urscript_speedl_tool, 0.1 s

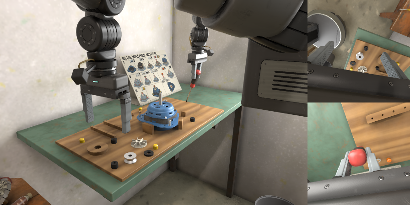R 219 257 1193, -3 100 3, -68 0 -74, 32. L -117 225 521, 0 100 0, -84 0 54, 110. Base. Camera 430, 0 32 95, 100 1 0

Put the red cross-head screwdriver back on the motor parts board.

speedl(in_tool([0.151, 0.004, 0.100, 0.00, 0.00, 0.00]), a=5) # right
rq_move(253) # right
speedl(in_tool([0.000, 0.000, 0.000, 0.00, 0.00, 0.00]), a=5) # left
rq_move(0) # left
set_base([0.000, 0.000, 0.00])
